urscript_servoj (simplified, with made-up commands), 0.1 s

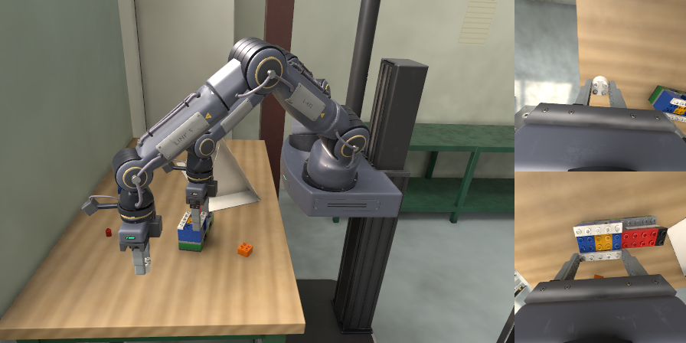R joints -61 83 -30 59 22 58 48, 432 226 890, 0 0 -100, -17 -99 0, 79. L joints 18 48 -14 70 -9 54 -23, 537 451 919, 1 0 -100, -1 -100 0, 30. Torso joints 591. Base. Camera 347 1070 1439, -7 -90 -43, -100 6 4
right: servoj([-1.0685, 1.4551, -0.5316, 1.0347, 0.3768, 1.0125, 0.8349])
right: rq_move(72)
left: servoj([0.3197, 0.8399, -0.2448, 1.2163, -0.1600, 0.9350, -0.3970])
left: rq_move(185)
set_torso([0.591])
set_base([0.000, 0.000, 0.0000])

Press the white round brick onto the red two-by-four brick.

right: servoj([-1.0682, 1.4569, -0.5312, 1.0340, 0.3769, 1.0116, 0.8351])
right: rq_move(95)
left: rq_move(254)
set_base([0.000, 0.000, -0.0001])
